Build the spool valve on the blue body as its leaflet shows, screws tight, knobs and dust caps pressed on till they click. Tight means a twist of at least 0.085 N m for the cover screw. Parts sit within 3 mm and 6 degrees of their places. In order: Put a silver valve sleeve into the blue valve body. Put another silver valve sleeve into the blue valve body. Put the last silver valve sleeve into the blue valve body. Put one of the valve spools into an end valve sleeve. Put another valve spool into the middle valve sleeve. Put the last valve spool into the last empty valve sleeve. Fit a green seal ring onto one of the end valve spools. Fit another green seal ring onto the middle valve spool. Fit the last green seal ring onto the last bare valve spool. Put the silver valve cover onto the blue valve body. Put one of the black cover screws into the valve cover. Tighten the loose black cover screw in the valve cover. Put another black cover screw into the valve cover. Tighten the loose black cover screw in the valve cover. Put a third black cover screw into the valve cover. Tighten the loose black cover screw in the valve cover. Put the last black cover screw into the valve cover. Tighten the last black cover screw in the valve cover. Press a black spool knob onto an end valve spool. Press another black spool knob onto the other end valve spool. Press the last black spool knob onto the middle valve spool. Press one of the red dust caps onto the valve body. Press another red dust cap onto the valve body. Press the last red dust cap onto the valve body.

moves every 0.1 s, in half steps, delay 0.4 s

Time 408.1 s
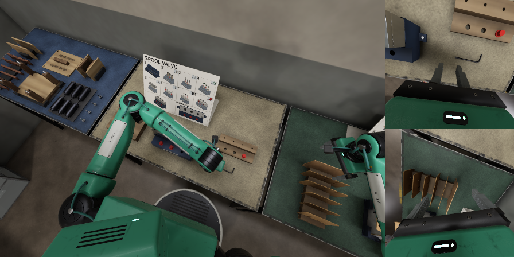C566 R619680285500600500492500600110e621649195 L513715293505599514592501460033e434654338

L594504540501502498500e561502467
L584508543e552508468
Re501502503 L559518536e539510476
L534528525
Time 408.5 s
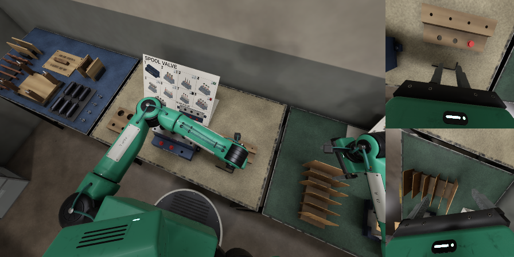C566 R619680285500600500492500600110e621649195 L536715298505599513592501460033e450655331

L512526515
L502516507
L496510501
L496504501
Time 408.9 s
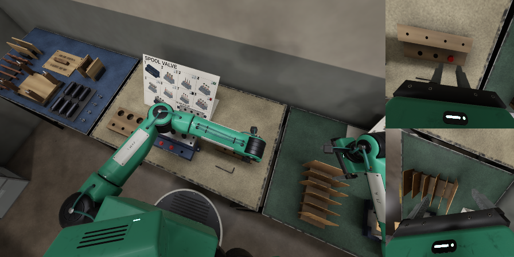C566 R619680285500600500492500600110e621650195 L550720305505599513591501459033e458657326

L497502501
hold
hold
hold
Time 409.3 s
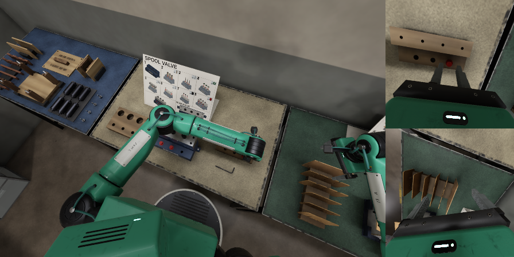C566 R618680285500600500492500600110e621650195 L550722305506599514591500459033e458659326

L498508499
L497518501
L497526501
L498526499
L497520497
